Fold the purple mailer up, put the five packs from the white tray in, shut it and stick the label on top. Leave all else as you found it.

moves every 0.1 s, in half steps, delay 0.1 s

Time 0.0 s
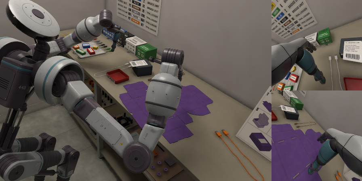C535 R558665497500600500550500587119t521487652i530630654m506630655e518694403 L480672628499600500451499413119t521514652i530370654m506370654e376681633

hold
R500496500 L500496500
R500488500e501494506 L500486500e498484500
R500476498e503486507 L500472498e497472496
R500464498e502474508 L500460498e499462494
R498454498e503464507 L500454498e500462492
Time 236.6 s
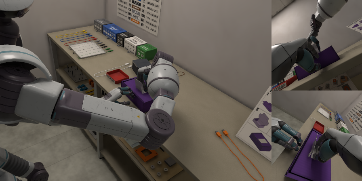C535 R527688524500600498449502586021t521538653i531580655m506579655e529645396 L504700509573550547458587473025t521465653i530420654m506419654e341721491

R529506515
R530506517i499504501m500495496
R528506517
R528506517
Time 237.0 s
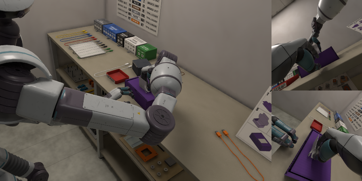C535 R532688527500600498449502586021t521538653i530580655m506579655e529644399 L504700509573550547458587473024t521465653i530420654m506420654e341721491

R527504515i500501501m500499500
R525506513m500503502
R520506510i500499500m500504503
Ri500499499
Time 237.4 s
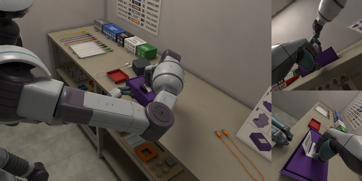C535 R537688530500600498449501586020t521538653i530582656m506576653e529644403 L504700509573550547458587473024t521465653i530420654m506420654e341721491

Ri500498499
hold
Ri499498500
R502504500i499497499
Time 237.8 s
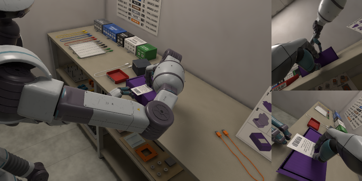C535 R538688531500600498449502586021t521538653i530581655m506578655e528643404 L504701509573550547458587473024t521465653i530420654m506420654e341721491

R504498499i499497499
R502488500i500497499
R494480501500502498500
R482476503
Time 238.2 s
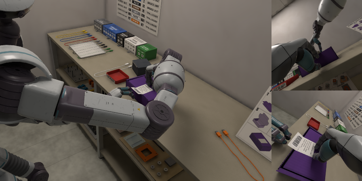C535 R538687531501600498449502586020t521538653i529578654m506578655e529643404 L504701509573550547458587473024t521465653i530420654m506420654e341721491

R474484503500502500500i500501501
R474488503500504500500
R484496501
hold
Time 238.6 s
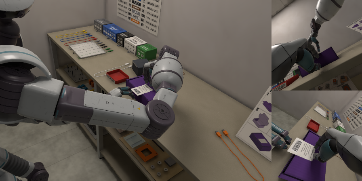C535 R534683532501600498451502587020t521538653i530578655m506578655e529642404 L504700509573550547458587473024t521465653i530420654m506420654e341721491

hold
hold
hold
R493506497
R487510494e500500490
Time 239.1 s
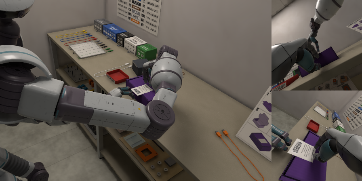C535 R533683532501600498451502587020t521538653i530579655m506578655e529642403 L504701509573550547458587473024t521465653i530420654m506420654e341721491

R482518489
R482518489
R486520491
R495514497
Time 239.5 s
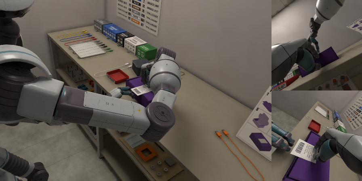C535 R530686530501600498452502587020t521538653i530579655m506578655e529643401 L504701509573550547458587473024t521465653i530420654m506420654e341721491

R500510500
R500508500
R500504500
hold
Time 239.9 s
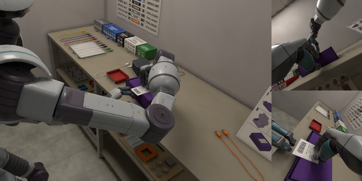C535 R530688530501600498451502587020t521538653i530578655m506578655e529644400 L504701509573550547458587473024t521465653i530420654m506420654e341721491

Ri500500499
hold
Ri501500499
hold
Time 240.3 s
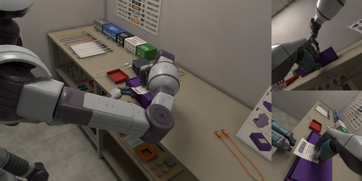C535 R530688530501600498451502587020t521538653i530578654m506578654e529644400 L504701509573550547458587473024t521465653i530420654m506420654e341721491

R502502502i500500501
R507502503t500499500
R514502508
R518502511
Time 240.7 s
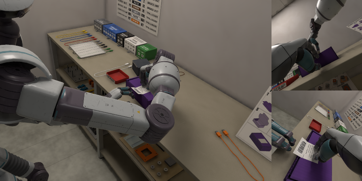C535 R530688530501600498451502587020t521538653i530578655m506578655e529644401 L504701509573550547458587473024t521465653i530420654m506420654e341721491

R521502512
R521502514i500501500
R521502512
R521502512
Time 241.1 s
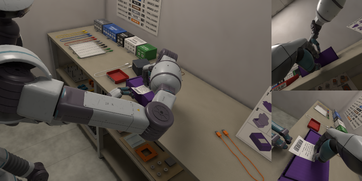C535 R534688532501600498451502587020t521537653i530577654m506578655e528644404 L504701509573550547458587473024t521465653i530420654m506420654e341721491

R521500512i500502500
R521500514t500501500
R521500514
R521500512
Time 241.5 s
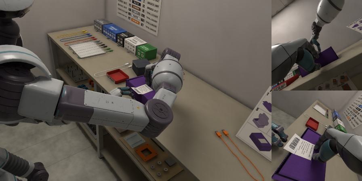C535 R538688535501600498451502587020t522538653i530578654m506578654e528643407 L504701509573550547458587473024t521465653i530420654m506420654e341721491

R518500511
R514500508
Ri500499500
hold
